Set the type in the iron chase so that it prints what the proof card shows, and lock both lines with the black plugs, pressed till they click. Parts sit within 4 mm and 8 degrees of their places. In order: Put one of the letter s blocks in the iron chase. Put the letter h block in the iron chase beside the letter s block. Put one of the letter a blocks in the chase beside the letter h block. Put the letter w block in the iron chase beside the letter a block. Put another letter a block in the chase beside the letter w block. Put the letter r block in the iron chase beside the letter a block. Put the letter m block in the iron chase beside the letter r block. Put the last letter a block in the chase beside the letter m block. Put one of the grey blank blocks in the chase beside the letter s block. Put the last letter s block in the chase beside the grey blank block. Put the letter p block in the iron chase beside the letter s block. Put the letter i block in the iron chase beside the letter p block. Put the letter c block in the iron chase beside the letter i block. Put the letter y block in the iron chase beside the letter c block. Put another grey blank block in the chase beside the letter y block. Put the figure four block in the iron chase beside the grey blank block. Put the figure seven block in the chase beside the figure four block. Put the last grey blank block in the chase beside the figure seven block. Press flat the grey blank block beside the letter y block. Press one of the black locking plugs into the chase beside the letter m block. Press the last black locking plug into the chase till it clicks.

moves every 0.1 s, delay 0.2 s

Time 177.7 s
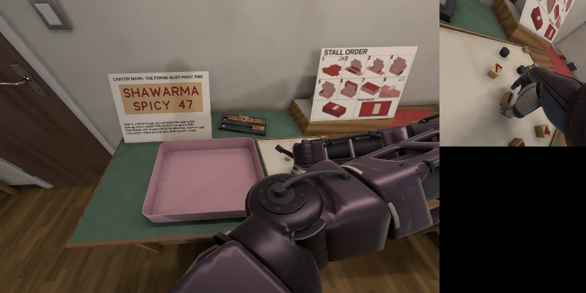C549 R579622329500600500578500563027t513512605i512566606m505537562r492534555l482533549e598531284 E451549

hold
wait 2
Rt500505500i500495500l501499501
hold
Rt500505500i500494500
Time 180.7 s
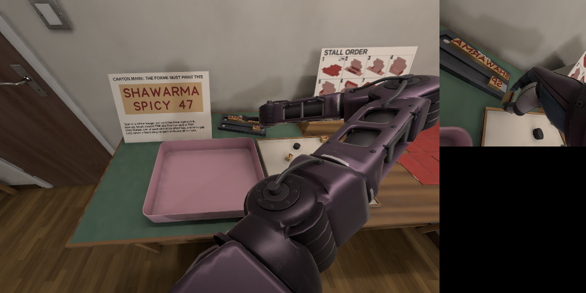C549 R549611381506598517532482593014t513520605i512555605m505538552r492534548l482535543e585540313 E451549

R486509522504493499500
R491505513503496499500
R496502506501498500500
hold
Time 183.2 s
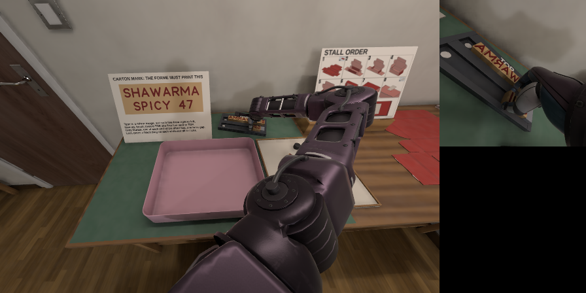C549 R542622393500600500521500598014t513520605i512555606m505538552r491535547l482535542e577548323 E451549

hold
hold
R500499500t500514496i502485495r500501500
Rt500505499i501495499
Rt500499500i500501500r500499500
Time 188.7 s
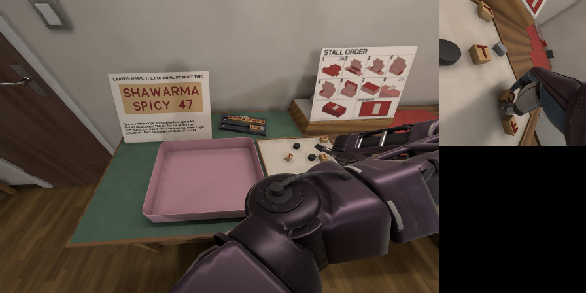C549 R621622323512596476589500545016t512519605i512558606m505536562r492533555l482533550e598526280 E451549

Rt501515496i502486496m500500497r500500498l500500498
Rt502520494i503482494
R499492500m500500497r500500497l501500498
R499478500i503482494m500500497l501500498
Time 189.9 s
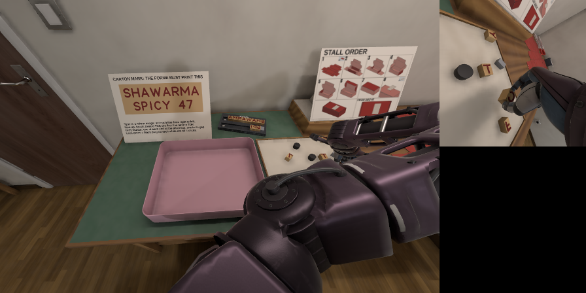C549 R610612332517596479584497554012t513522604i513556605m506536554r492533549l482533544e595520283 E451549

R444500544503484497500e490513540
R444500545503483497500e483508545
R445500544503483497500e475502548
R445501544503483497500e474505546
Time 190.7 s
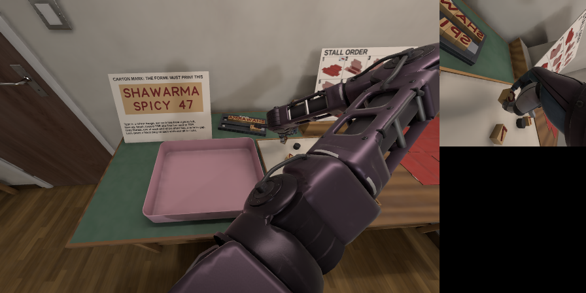C549 R571612365530595495554487583013t513522604i513556605m506537553r492534548l482534543e583526311 E451549

R447500544505484499500
R451500541505485499500
R460502534504487499500
R468505526503490499500
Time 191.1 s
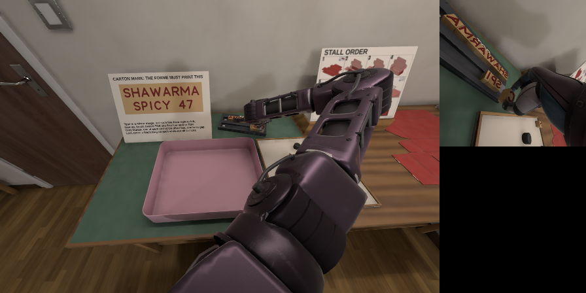C549 R550612383532595507534482592013t513522604i513556605m506537553r492534548l482534543e577539322 E451549

R477507518503492499500
R485505511
R493502506502497500500
R497500502
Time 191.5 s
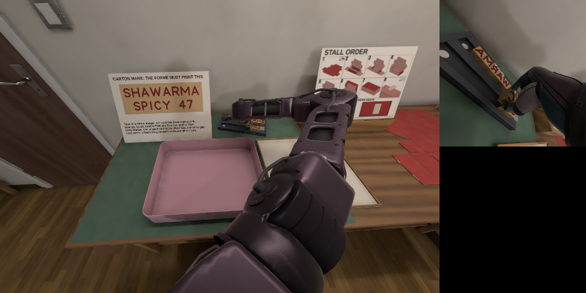C549 R538615392532594514522478595013t513522604i513556605m506537553r492534548l482534543e572552327 E451549

hold
hold
hold
hold
R500500499
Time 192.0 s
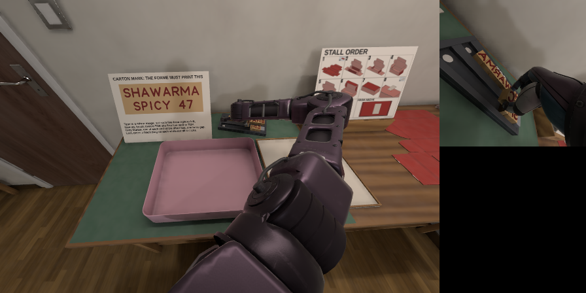C549 R537615394531594515521477595013t513522604i513556605m506537553r492534548l482534543e571554328 E451549

hold
R500499499
R500499499
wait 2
R499506499
R499513499
R499515499
R500510499
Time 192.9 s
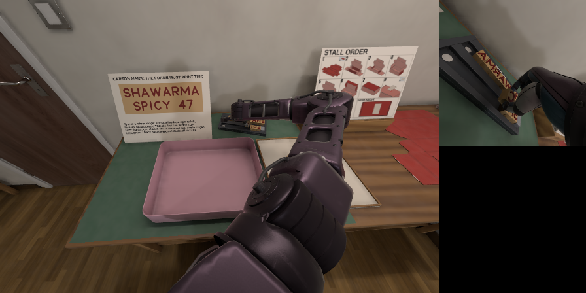C549 R538616393531594516521477595013t513522604i513556605m506537553r492534548l482534543e571554328 E451549

R500505497
R499502496498500500500
R499501498492500501500t503517495m500500499r500501499l500501499
R500501502486500503500
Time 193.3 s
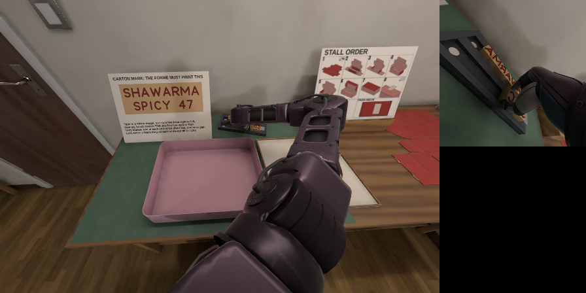C549 R538620393531594516521477595013t513522604i513557605m506537553r492534548l482534543e570556328 E451549

R500502504484500504500
R500502504487500504500
R503501503492500502500r499501500
R506501501
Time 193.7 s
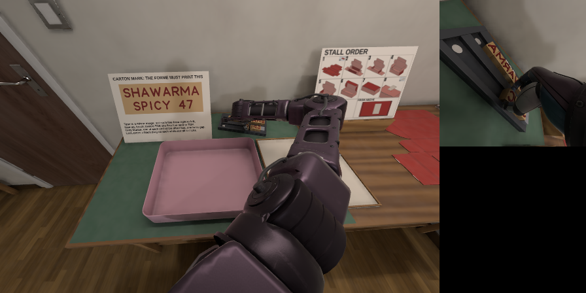C549 R538621393529596501521493597013t514522604i513557605m506537552r492535547l482535543e570557329 E451549

R506501500
hold
hold
hold
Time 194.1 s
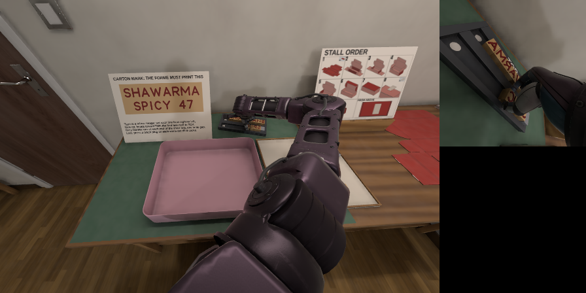C549 R539622394527596494521500598013t514521604i513556605m506537552r491536547l482535543e570557329 E451549

R501500499t500509498i501491498
R501498498t500501500i500501500
Rt500498500i500502500
Rt500496500i500504500
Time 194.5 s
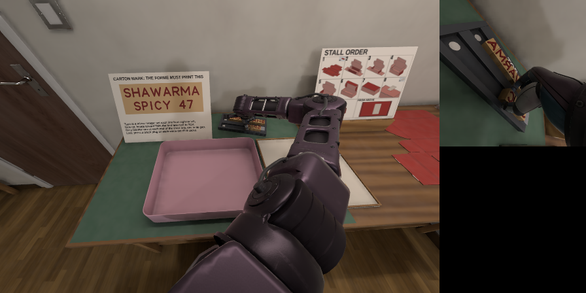C549 R539622394527596494521500598014t514520604i513556605m506537552r491536547l482535543e570557329 E451549

R500498499t500492500i500508500m500499502r500500501l500500501
R499495500t499493500i499508500m500500505r500499504l500498504
R499485500m500500506r500499503l500499503
R499476499t499499500m500500505r500499505l501499505
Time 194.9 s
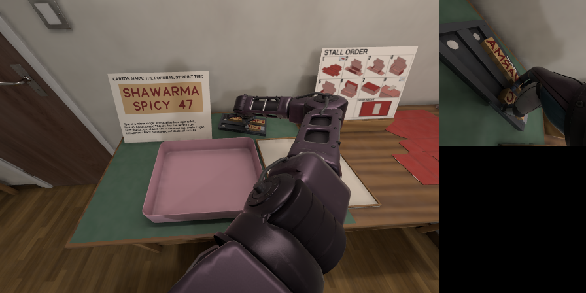C549 R540621393527596494521500598022t514515605i513563605m506537553r491536548l482535543e570556329 E451549

R502476498500501501500m500500505r500499504
R506482498500503501500r500499504l501499503
R516490496501508503500m500500503r500500502
R527495494501513504500l500500501
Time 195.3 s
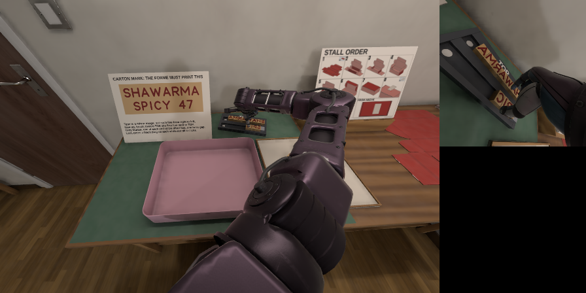C549 R540613393526596494522500598027t513512605i512566605m506537560r491534553l482533548e571553328 E451549

R541499490503520507500r500500501l500500501
R552500487504525508500
R560500484505529509500
R564499483506531509500
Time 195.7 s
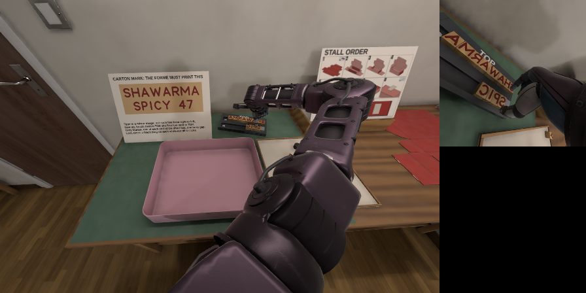C549 R552612391518598492542500591027t513512605i512566605m506537562r491534555l482533550e575545325 E451549

R566495482508532509500e513476480
R566490482509532508500
R565479482510532507500
R564471481510531505500
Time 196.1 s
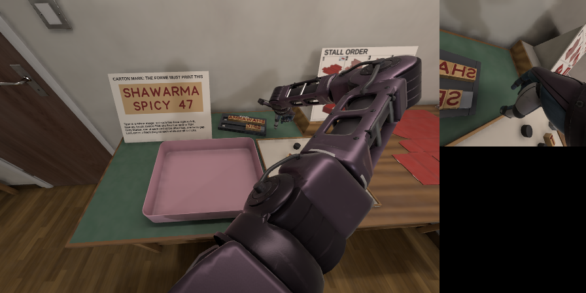C549 R577611385502600497576500566027t513512605i512566605m506537562r491534555l482533550e580532317 E451549

R563472480510531504500
R562481481510531503500
R558496483510529502500
R553509486509526500500
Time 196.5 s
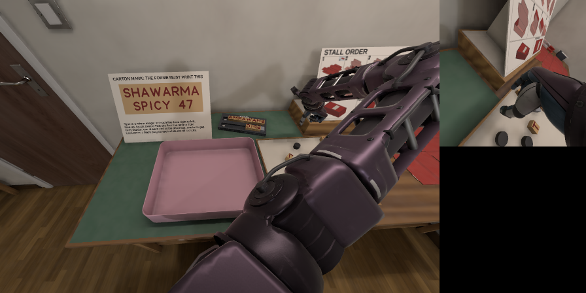C549 R603602378496599512596500528027t513512605i512566605m506537562r491534555l482533550e584524308 E451549

R543514488508522499500
R533515490506517499500
R520521493504511499500
R511527496502506499500
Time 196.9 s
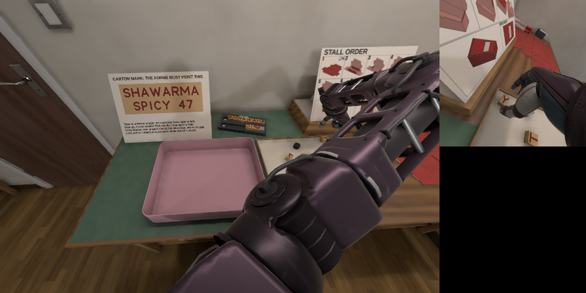C549 R623604373501597525600501494027t513512605i512566605m506537562r491534555l482533550e586526306 E451549

R504520499501503499500
R501508500
hold
R498499499
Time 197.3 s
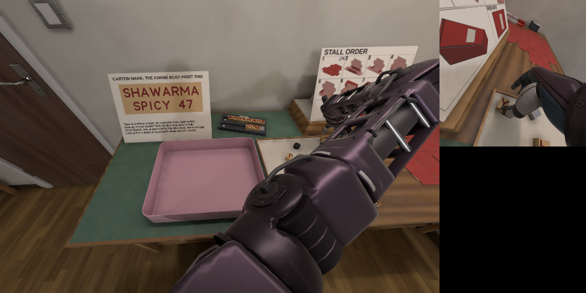C549 R628613372504596528599501485027t513512605i512566605m506537562r491534555l482533550e586531309 E451549

hold
R498507500
R498520500
R498526500500499500500
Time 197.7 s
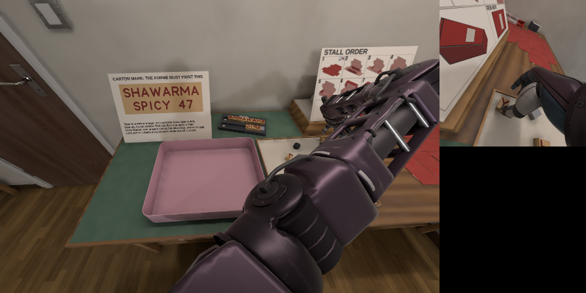C549 R628613372504596528599500485027t513512605i512566605m506537562r491534555l482533550e586532309 E451549

R498522501
R498512500
hold
hold
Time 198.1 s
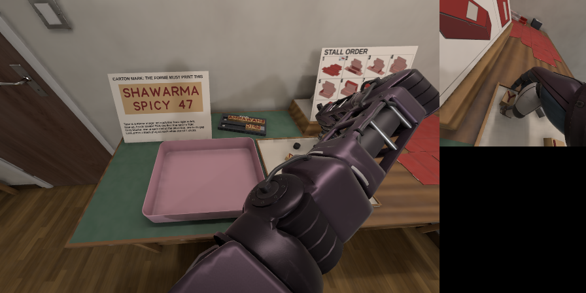C549 R628622372503596528599500486027t513512605i512566605m506537562r491534555l482533550e585536312 E451549

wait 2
Rt500505500i500495500
hold
Rt500505500i500495500
Rt500504500i500495500
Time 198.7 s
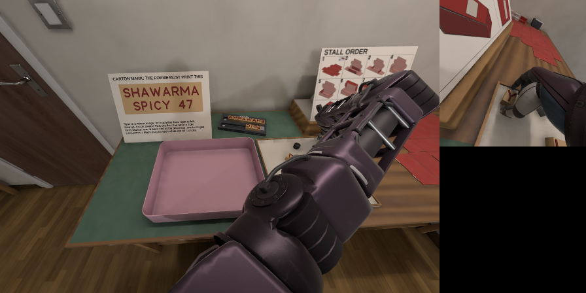C549 R628622372504596528599500486025t513513605i512566605m506537562r491534555l482533550e585537313 E451549

Rt500504500i500495500
Rt500504500i500495500
Rt500504500i500495500
Rt500503499i501496499
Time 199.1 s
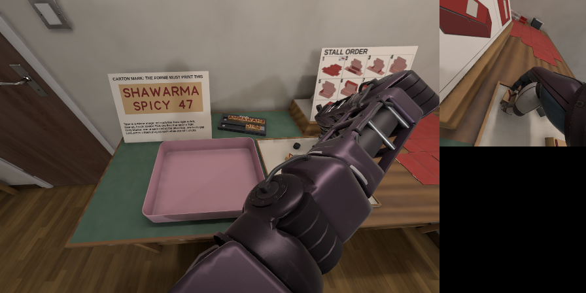C549 R628622372504596528599500486016t513519605i513559605m506537562r491534555l482533550e585537313 E451549

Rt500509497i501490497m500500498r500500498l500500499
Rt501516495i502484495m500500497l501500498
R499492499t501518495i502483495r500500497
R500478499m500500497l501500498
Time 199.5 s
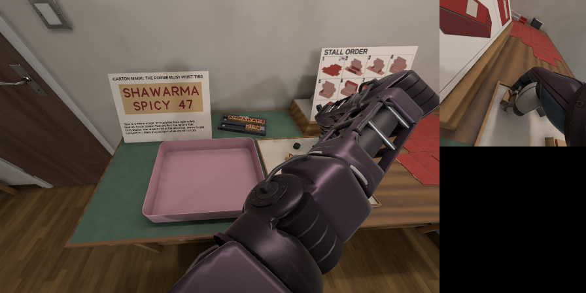C549 R628622372504596528599500486013t513520604i512556605m506537561r491534554l482533549e585537313 E451549

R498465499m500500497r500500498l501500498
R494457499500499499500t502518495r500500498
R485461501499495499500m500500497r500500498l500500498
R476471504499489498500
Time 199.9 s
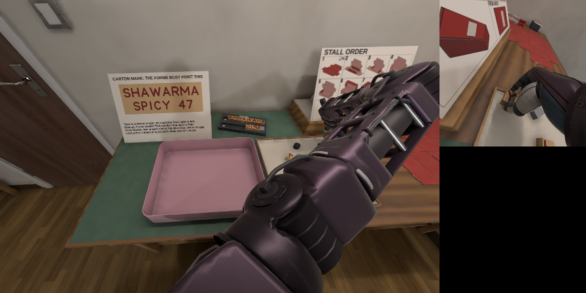C549 R627613372504596528599500486013t513521604i512556605m506537558r492534552l483533547e586533310 E451549

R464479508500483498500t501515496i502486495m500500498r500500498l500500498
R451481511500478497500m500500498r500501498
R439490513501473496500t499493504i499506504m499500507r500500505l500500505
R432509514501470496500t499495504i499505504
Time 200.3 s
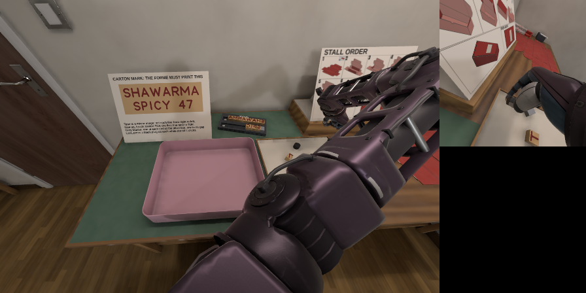C549 R617602374502596527600497503000t514535601i514543602m506537555r492534550l482533545e586524305 E451549

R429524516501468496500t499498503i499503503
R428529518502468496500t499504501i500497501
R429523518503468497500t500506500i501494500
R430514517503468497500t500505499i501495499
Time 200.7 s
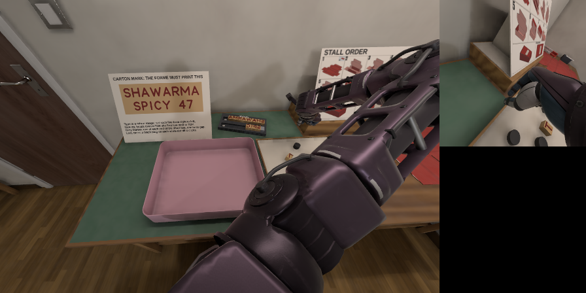C549 R591606380497596528590491543000t513530605i513548606m505537562r492533555l482533550e585522306 E451549

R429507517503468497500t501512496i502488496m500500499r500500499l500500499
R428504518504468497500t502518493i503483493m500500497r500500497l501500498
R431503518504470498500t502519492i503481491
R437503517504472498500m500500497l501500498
